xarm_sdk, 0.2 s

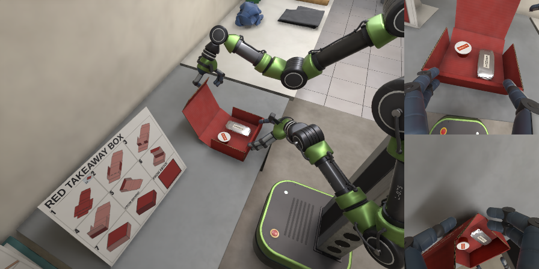R 660 -115 116, -17 3 -99, -61 -79 8, 48, tips 0 -33 129, 12 32 131, -12 32 130. L 384 30 84, 74 -3 -67, 3 -100 9, 116, tips 0 67 146, 12 -66 147, -12 -66 147. Base. Camera 305 713 847, 28 -58 -76, -90 -43 0
right.set_servo_cartesian([659.8, -115.0, 116.2, 175.3, 8.6, -38.5])
right.set_gripper_position(323)
right.move_thumb(0.0, -33.2, 129.3)
right.move_index(11.5, 31.8, 131.1)
right.move_middle(-11.5, 31.9, 130.4)
left.set_servo_cartesian([384.1, 30.1, 83.8, 172.7, -47.4, 7.2])
left.set_gripper_position(781)
left.move_thumb(0.0, 67.0, 145.6)
left.move_index(11.5, -65.6, 146.7)
left.move_middle(-11.5, -66.4, 146.9)
base.move(0.0, 0.0, 0.0)

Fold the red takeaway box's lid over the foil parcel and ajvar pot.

right.set_servo_cartesian([658.8, -111.3, 117.6, 173.7, 8.9, -39.5])
right.move_thumb(0.0, -32.8, 130.0)
right.move_index(11.5, 32.0, 130.3)
right.move_middle(-11.5, 31.5, 130.5)
left.set_servo_cartesian([384.0, 30.2, 82.9, 172.7, -47.3, 7.1])
left.set_gripper_position(780)
left.move_thumb(0.0, 66.3, 146.2)
left.move_index(11.5, -66.0, 146.7)
left.move_middle(-11.5, -66.0, 146.1)
